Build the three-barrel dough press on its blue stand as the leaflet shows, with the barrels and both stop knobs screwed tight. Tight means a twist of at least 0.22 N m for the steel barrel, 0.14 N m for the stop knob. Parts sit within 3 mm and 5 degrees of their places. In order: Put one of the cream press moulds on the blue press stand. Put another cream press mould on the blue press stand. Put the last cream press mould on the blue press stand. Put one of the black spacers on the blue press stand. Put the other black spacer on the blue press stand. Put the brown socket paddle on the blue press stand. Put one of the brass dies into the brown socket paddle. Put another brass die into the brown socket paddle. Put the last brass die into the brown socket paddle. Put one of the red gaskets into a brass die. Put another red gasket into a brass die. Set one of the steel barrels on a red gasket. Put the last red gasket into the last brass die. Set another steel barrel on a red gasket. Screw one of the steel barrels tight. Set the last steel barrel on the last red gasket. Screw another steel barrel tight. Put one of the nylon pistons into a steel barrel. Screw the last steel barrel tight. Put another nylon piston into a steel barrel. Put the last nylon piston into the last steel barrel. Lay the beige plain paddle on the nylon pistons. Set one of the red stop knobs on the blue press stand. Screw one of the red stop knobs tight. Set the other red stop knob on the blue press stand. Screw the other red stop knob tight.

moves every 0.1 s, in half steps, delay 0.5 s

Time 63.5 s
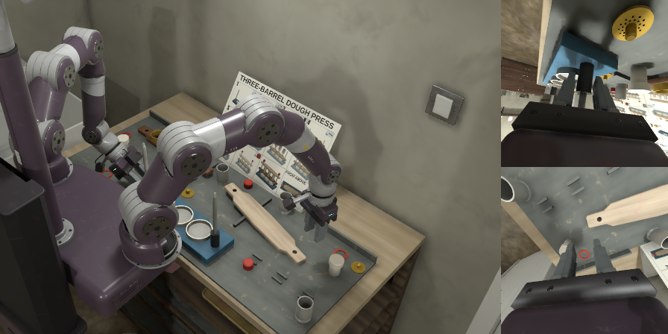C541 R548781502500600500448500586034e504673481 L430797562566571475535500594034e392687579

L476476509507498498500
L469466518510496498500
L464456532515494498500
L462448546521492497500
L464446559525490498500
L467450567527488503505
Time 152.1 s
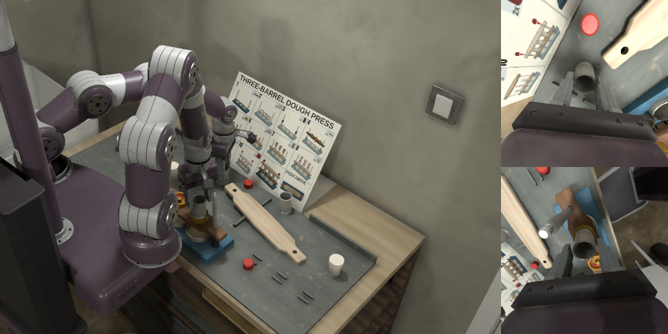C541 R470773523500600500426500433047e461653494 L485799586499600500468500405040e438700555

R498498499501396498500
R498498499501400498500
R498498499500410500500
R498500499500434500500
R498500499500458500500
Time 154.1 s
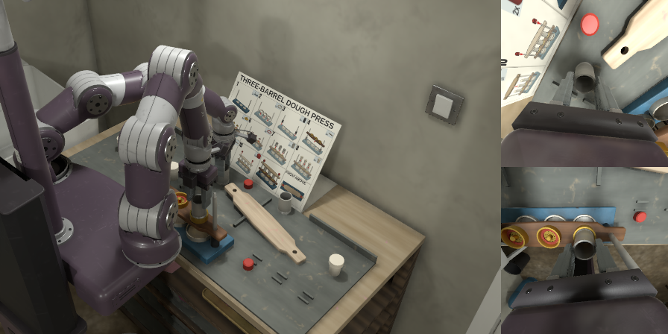C541 R470773523500600500581501441041e461653494 L485799586500600500468500405040e438700555

R498500499500600500500
R498500499500600500500
R498500499499600502500
R498500499499600502500
R498500499500600500500
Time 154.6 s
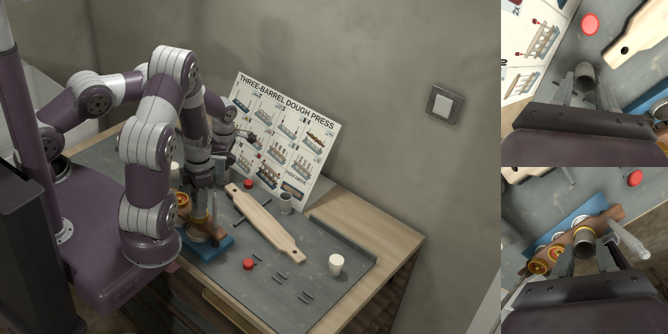C541 R470773523500600501520501402041e461652494 L485799586500600500468500405040e438700555

R497500497500600500500
R498500499499600502500
R498500499499600502500
R498498499502600501500
R497498497502600501500
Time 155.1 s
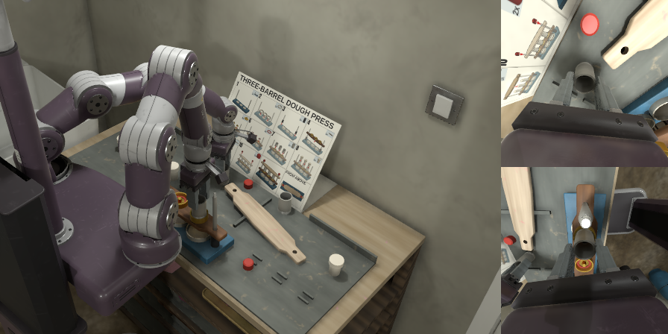C541 R470773523500600500440500420041e461653494 L485799586499600500468500405040e438700555

R498498499499602502500
R498498499499600502500
R498498499502600501500
R498498499502600501500
R498498499500600500500
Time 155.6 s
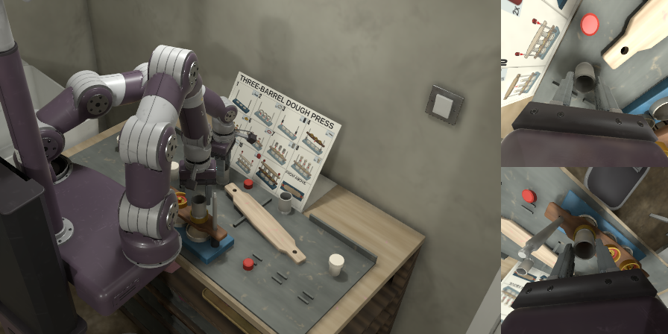C541 R470773523500600500401500512041e461653494 L485799586500600500468500405040e438700555

R498500499500600500500
R498500499500600500500
R498500499500600500500
R497500497500600500500
R497500497500600500500
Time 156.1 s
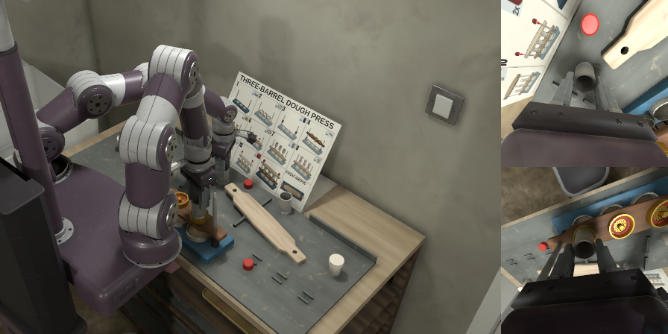C541 R470773523499600500452500588041e461653495 L485799586500600500468500405040e438700555

R498500499500600500500
R498500499500600500500
R498500499500598500500
R498500499500590500500
R498500499500578500500
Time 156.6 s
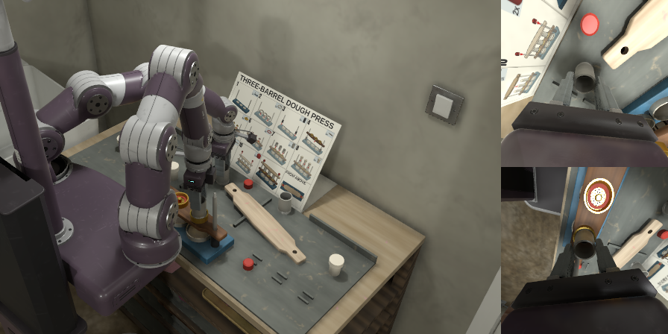C541 R470773523500600500544500590041e461653495 L485799586499600500468500405040e438700555

R498500499500558500500
R498498499500536500500
R498498499500516500500
hold
hold
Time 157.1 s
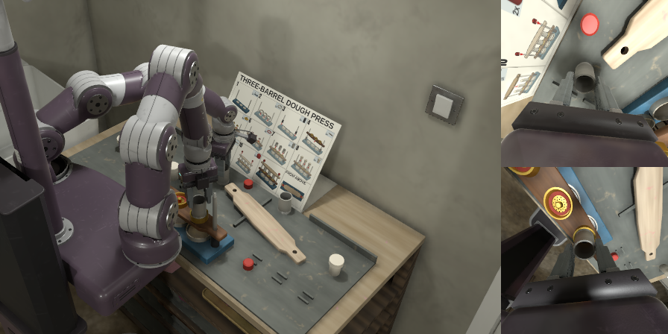C541 R470773523500600500597500522041e461653495 L485799586500600500468500405040e438700555

R498498499500500500514
R498498499500500500506
R498498499500500500497
hold
R498500499500498500500
